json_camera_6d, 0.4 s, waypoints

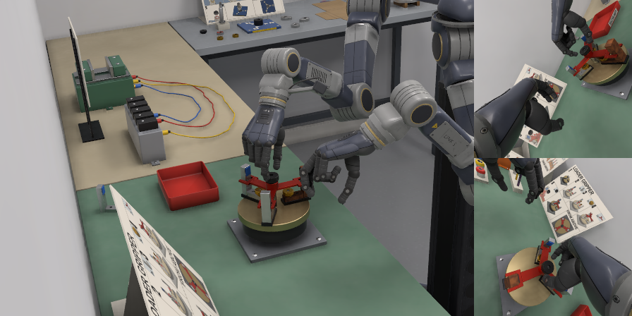R 76 26 1426, 8 89 44, -46 43 -78, 23, tips 15 20 124, 15 73 125, 6 43 74, -10 40 66, -21 39 60. L 175 68 1261, -20 95 22, 96 24 -15, 46, tips 15 -16 124, 24 -77 125, 6 -77 125, -10 -40 66, -22 -39 60. Base. Camera 1673, -8 -89 -44
{"right": {"position": [0.076, 0.026, 1.426], "rotation": [0.887, 0.137, -0.442, -0.455, 0.426, -0.782], "gripper": 0.023, "thumb": [0.015, 0.020, 0.124], "index": [0.015, 0.073, 0.125], "middle": [0.006, 0.043, 0.074], "ring": [-0.010, 0.040, 0.066], "little": [-0.021, 0.039, 0.060]}, "left": {"position": [0.175, 0.068, 1.261], "rotation": [0.195, -0.184, 0.963, 0.960, 0.236, -0.149], "gripper": 0.046, "thumb": [0.015, -0.016, 0.124], "index": [0.024, -0.077, 0.125], "middle": [0.006, -0.077, 0.125], "ring": [-0.010, -0.040, 0.066], "little": [-0.022, -0.039, 0.060]}, "base": [0.000, 0.000, 0.000]}

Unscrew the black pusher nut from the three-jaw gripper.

{"right": {"position": [0.077, 0.035, 1.430], "rotation": [0.887, 0.137, -0.441, -0.455, 0.424, -0.783], "gripper": 0.023, "thumb": [0.015, 0.022, 0.124], "index": [0.015, 0.072, 0.125], "middle": [0.006, 0.044, 0.074], "ring": [-0.011, 0.040, 0.066], "little": [-0.021, 0.038, 0.060]}, "left": {"position": [0.175, 0.068, 1.261], "rotation": [0.195, -0.184, 0.963, 0.960, 0.236, -0.149], "gripper": 0.046, "thumb": [0.015, -0.016, 0.124], "index": [0.024, -0.077, 0.125], "middle": [0.006, -0.076, 0.125], "ring": [-0.010, -0.041, 0.066], "little": [-0.021, -0.039, 0.059]}, "base": [0.000, 0.000, 0.000]}
